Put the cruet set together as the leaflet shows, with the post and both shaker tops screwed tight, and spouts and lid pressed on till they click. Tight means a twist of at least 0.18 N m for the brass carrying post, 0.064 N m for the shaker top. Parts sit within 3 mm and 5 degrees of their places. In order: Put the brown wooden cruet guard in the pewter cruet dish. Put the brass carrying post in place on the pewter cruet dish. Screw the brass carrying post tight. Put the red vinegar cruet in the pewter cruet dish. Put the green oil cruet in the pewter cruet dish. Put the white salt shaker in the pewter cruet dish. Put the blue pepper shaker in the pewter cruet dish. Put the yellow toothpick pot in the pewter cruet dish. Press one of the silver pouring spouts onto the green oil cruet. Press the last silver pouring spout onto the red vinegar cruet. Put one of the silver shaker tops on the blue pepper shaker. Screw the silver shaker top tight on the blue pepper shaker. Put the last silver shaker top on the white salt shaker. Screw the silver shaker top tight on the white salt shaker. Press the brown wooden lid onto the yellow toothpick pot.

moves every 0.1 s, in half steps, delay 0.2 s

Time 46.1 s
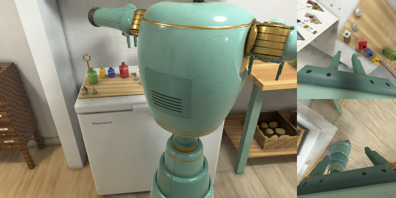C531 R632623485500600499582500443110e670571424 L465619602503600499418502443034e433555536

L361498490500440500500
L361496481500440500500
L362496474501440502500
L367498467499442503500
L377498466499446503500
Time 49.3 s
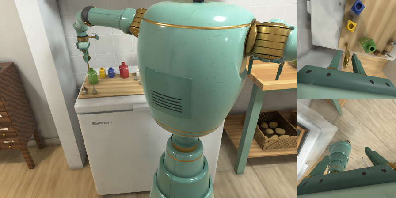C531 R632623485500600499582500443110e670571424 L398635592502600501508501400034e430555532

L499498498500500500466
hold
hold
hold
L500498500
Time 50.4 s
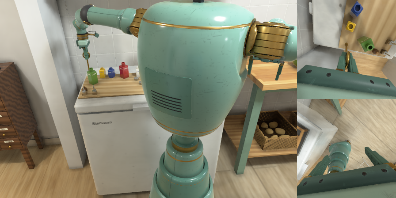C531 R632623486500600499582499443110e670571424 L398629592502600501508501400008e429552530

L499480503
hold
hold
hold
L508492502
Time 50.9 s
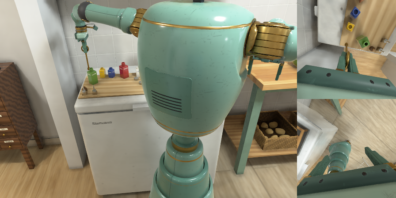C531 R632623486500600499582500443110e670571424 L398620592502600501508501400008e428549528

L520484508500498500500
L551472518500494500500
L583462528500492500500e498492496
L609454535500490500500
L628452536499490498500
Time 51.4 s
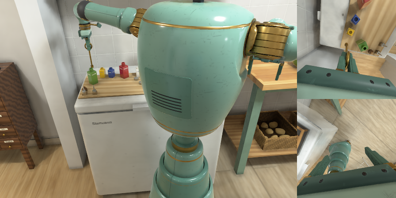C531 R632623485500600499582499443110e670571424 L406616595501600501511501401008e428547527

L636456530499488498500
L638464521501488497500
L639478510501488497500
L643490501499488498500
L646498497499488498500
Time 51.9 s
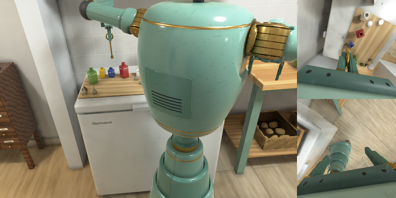C531 R632623486500600499582499443110e670571424 L441605603501600502521502402008e430547530

L648502496499488498500
L645502491499490498500
L642500486499490498500e552554554
L641498479499488498500
L641496475500488500500
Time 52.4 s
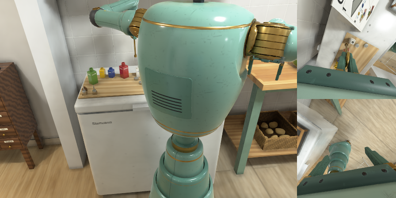C531 R632623486500600499582499443110e670571424 L480605602501600502532501405008e437558541

L637498468500488500500
L634498463499486498500
L630498458499488498500
L626500456499488498500
L625506454499488498500
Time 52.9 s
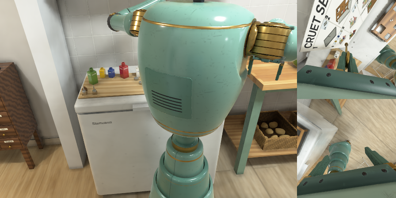C531 R632623486500600499582499443110e670571424 L521604592500600502543501410008e461569557

L621512451499488498500e591518526
L617522447502488499500
L612532443500488500500
L603534438499488498500
L595536436501488497500
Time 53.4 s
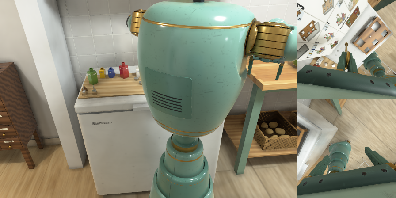C531 R632623486500600499582499443110e670570424 L551608580500600502552502415008e481572563

L584536437501488497500e576528494
L574536440499488498500
L557534449499490498500
L537530460499494498500
L518522474
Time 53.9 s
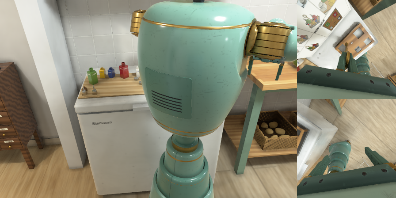C531 R632623485500600499582499443110e670571424 L575618564500600502561502421008e503577563

L507514487500498500500
hold
hold
hold
hold
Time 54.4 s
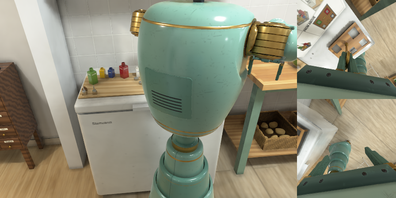C531 R632623485500600499582500443110e670570424 L579623559500600502563501423008e508580561

L499500498
L496500497
hold
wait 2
L500502500
L500506500
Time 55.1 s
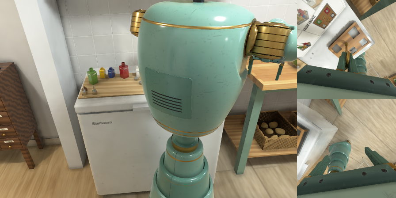C531 R632623485500600499582500443110e670571424 L579623559500600502563501423008e507580561

L500508500
L500508500
L499508498
L499506498
hold
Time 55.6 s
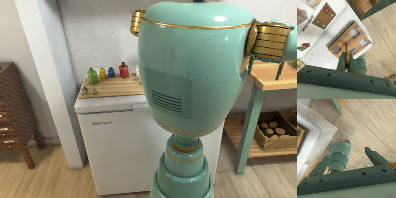C531 R632623485500600499582500443110e670571424 L579625559500600502563501423008e507582561

L499500498
hold
hold
L497502499
L497504499
L499504498
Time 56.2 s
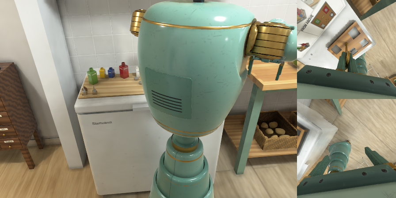C531 R632623486500600499582500443110e670571424 L579626559501600502564501423008e507583561

L499504498498504501500
L499504498498516501500
L498502496500534500500e502516495
L498502496500562500500
L499502498500588500500
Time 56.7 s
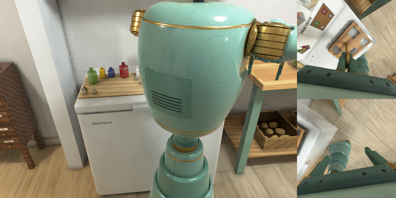C531 R632623485500600499582500443110e670571424 L579626559501600502553501415008e507584560

L499502498500602500500e507526487
L499502498500608500500
L497502499500610500500
L497502499500612500500e508530485
L498502501501612502500e505520488
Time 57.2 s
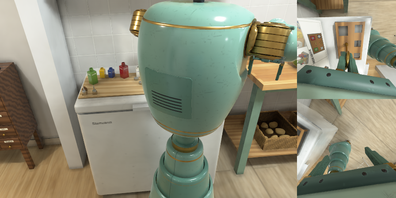C531 R632623485500600499582500443110e670571424 L579626559502600500473501404008e508589558

L498502501500610500500
L498502501500610500500e501504497
L499502503500612500500e497494504
L499502503502612499500
L501502502502610499500e502502499
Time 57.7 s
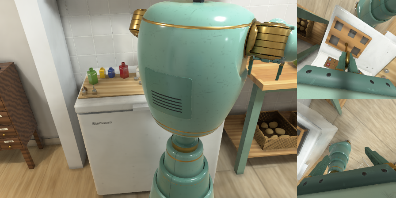C531 R632623485500600499582500443110e670571424 L579626558502600498403501475008e509593556

L502502504502612499500e500498500
L502502504502610499500
L504502503502612499500e501504497
L503502501499612498500e497498504
L503502501499610498500
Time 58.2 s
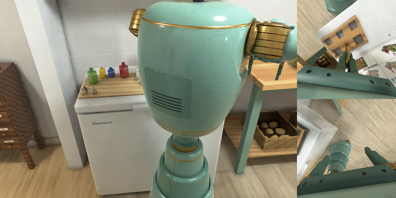C531 R632623485500600499582500443110e670570424 L578626558499600498430501572008e509593556

L504500500499610498500e499504498
L504500500499610498500
L504502500499612498500
L504500498499606498500
L504500498499598498500
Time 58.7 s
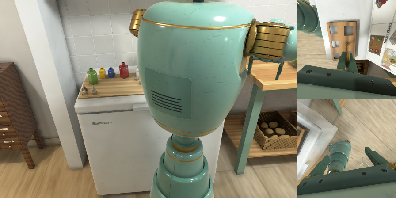C531 R632623485500600499582500443110e670570424 L578626558497600499527501596008e509593556

L504500498499574498500
L504500498499548498500e509520486
L504500498499524498500
hold
hold
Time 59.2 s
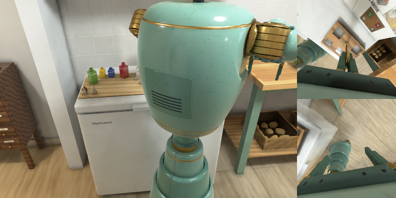C531 R632623485500600499582500443110e670571424 L578626559498600501582501557008e511598552

L504502498500500500540
L504502498500500500540
L504502498499500498540
L499498498499500498520
hold
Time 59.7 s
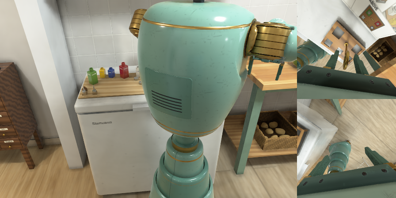C531 R632623485500600499582500443110e670571424 L578627559498600501583501556050e512598552

hold
L500500500500494500500
L500500500500468500500
L499500498500438500500
L499500498500414500500
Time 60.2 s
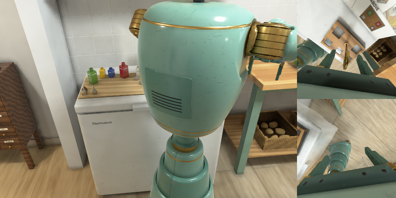C531 R632623485500600499582500443110e670571424 L578627558498600500580501560066e511599552

L500498500500398500500e492476515
L500498500500392500500
L500500500500390500500
L500500500500390500500e493476513
L498498501500390500500
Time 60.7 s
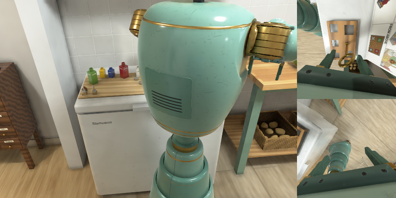C531 R632623485500600499582500443110e670571424 L578627558498600499504501600066e509593556

L497498499500390500500
L499498498500390500500e494478510
L500498500500390500500
L500500500500392500500
L499498498500392500500
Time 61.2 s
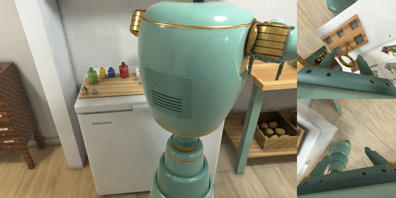C531 R632623485500600499582500443110e670570424 L579627558500600498415501553066e508586559

L497498499500390500500
L497498499500388500500e497482506
L499498498500390500500
L501498497500390500500
L500500500500390500500
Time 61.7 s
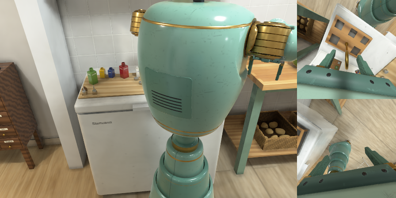C531 R632623485500600499582500443110e670570424 L579627558502600499417501444066e507578562

L500500500500392500500
L500498500500392500500
L500498500499390498500
L500498500499388498500e497486504
L500498500500390500500
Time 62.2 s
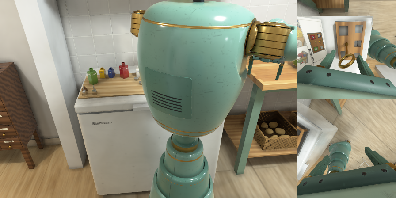C531 R632623485500600499582500443110e670570424 L579627559502600501507501400066e507571564

L499500498500390500500
L499498498500390500500
L497498499500394500500
L499498498500406500500
L499500498499424498460
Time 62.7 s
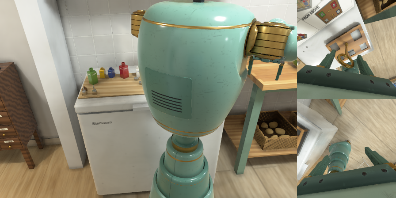C531 R632623485500600499582500443110e670570424 L578627559499600502590502456066e507565565

L500500500499456498460
L500498500500486500460
L499498498500500500473
hold
hold
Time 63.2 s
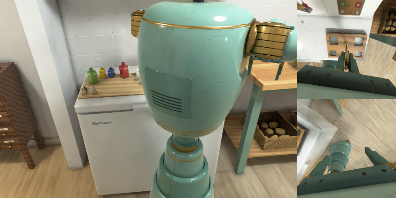C531 R632623486500600499582500443110e670571424 L578627559499600502600501491008e507563565

L500500500500506500500
L502500499500532500500
L502500499500562500500
L500500500500586500500
L500500500500602500500
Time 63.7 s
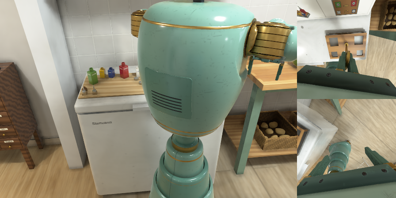C531 R632623485500600499582500443110e670570424 L578627559499600502596501474008e507564565

L500500500500608500500
L500500500500610500500e500530496
L500500500500610500500
L500500500500610500500
L500498500500610500500
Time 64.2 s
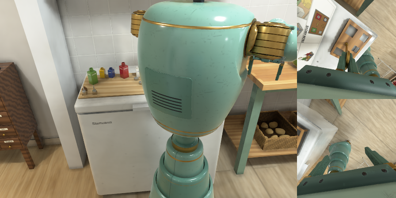C531 R632623485500600499582500443110e670571424 L579627559501600502532501405008e506569564

L499498498500610500500
L499498498500610500500
L500498500500610500500
L500498500500610500500e501528493
L500498500499610498500
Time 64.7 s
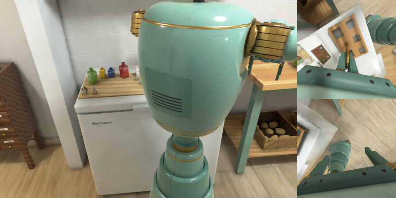C531 R632623486500600499582500443110e670571424 L579627558502600500434501425008e506575563

L500498500499610498500
L500498500500612500500
L500498500502610499500
L500498500502610499500e502528487
L500498500500610500500
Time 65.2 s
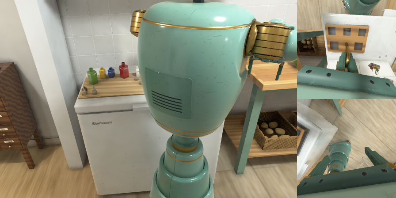C531 R632623485500600499582500443110e670571424 L579627558501600498402501520008e507582561

L500498500500610500500
L502498499499608498500
L502498499499610498500e506530486
L500498500499612498500
L500498500499610498500
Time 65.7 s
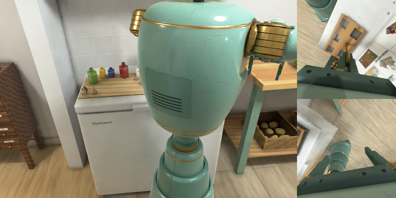C531 R632623485500600499582500443110e670570424 L578627558498600498468501595008e508588558

L500498500499610498500e508528482
L500498500499606498500
L499498498499594498500
L501498497500576500500
L501498497500546500500e509514491
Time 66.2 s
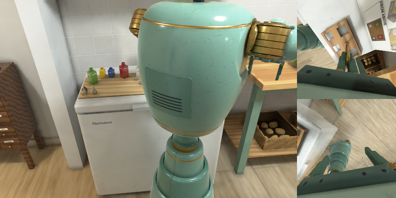C531 R632623485500600499582500443110e670570424 L578627558498600500570501572008e510597553

hold
hold
hold
L499498498500500500540
L500498500500500500540
L500498500500500500540
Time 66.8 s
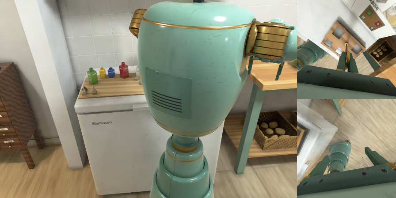C531 R632623486500600499582500443110e670571424 L578627558498600501583501556008e511599552

L499500498500500500522
L499500498
hold
L500498500500482500500
L500498500500452500500
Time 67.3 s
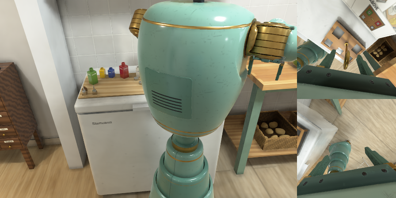C531 R632623485500600499582500443110e670571424 L578627558498600501583501556066e511599552

L497498499500426500500
L498498501500404500500e490478515
L500500500500394500500
L499500498500390500500
L499500498499390498500e490478515
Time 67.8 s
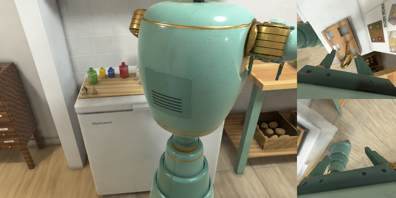C531 R632623485500600499582500443110e670570424 L578627558498600499534501594066e510593555

L500498500499390498500
L498498501500392500500
L497498499500392500500e494476510
L499498498500392500500
L500498500500390500500
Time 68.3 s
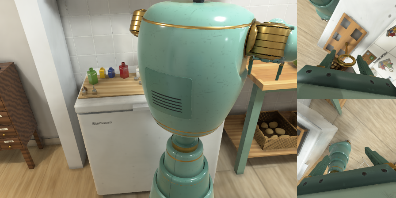C531 R632623486500600499582500443110e670571424 L578627558499600498444501583066e508587559

L500500500500390500500
L500500500500390500500e498480508
L500498500500390500500
L499498498500392500500
L497498499500390500500
